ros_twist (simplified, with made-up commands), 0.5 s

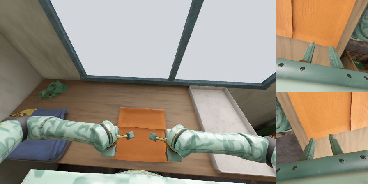R 251 -130 853, 10 0 -100, 100 -1 10, 39. L 252 121 854, 10 -1 -100, -100 1 -10, 38. Base. Head 3 50. Camera 132 4 1403, 64 3 -77, 5 -100 0

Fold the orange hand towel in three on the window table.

right_twist: {linear: {x: -0.046, y: -0.003, z: -0.011}, angular: {x: 0.00, y: 0.15, z: 0.00}}
right_gripper: {position: 0.040}
left_twist: {linear: {x: -0.051, y: -0.001, z: -0.010}, angular: {x: 0.01, y: 0.16, z: 0.00}}
left_gripper: {position: 0.041}
cmd_vel: {linear: {x: 0.000, y: 0.000}, angular: {z: 0.000}}
head: {pan: 0.00, tilt: 0.00}
